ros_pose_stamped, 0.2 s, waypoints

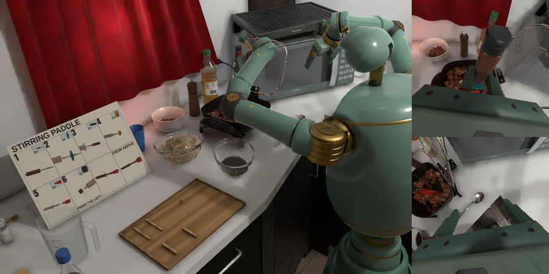R 441 -201 1194, 48 -12 -87, -26 -96 -1, 98. L 657 31 1189, 81 -14 -57, -16 -99 1, 26. Base. Camera -498 1089 1801, 69 -51 -51, -63 -77 -8
right_pose: {position: {x: 0.4409, y: -0.2015, z: 1.1937}, orientation: {x: 0.958, y: -0.130, z: 0.254, w: 0.028}}
right_gripper: {position: 0.0984}
left_pose: {position: {x: 0.6569, y: 0.0312, z: 1.1894}, orientation: {x: 0.883, y: -0.068, z: 0.463, w: 0.043}}
left_gripper: {position: 0.0262}
base: {forward: 0.0000, left: 0.0000, turn_left: 0.000}

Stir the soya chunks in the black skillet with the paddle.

right_pose: {position: {x: 0.4409, y: -0.2017, z: 1.1936}, orientation: {x: 0.958, y: -0.130, z: 0.254, w: 0.029}}
left_pose: {position: {x: 0.6613, y: 0.0548, z: 1.1897}, orientation: {x: 0.883, y: -0.068, z: 0.463, w: 0.040}}
left_gripper: {position: 0.0002}
base: {forward: 0.0000, left: -0.0001, turn_left: 0.000}
